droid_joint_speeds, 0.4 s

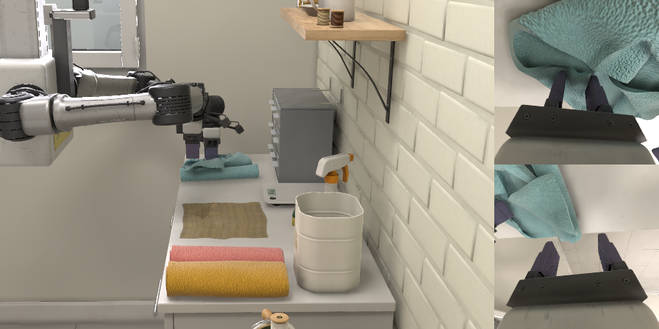R joints 96 7 -98 97 95 -73 89, 450 101 931, 0 17 -98, 0 -98 -17, 66. L joints 71 60 -80 105 86 -78 51, 501 305 842, 2 -18 -98, 12 -98 18, 35. Torso joints 247. Base. Camera 539 -1895 1481, 4 96 -29, 100 -3 1

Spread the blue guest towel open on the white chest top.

[0.00, 0.00, 0.00, 0.00, 0.00, 0.00, 0.00, 0.30, -0.09, 0.16, 0.05, -0.07, 0.38, 0.35, -0.34, 0.72, 0.001, 0.000, 0.000, 0.000]
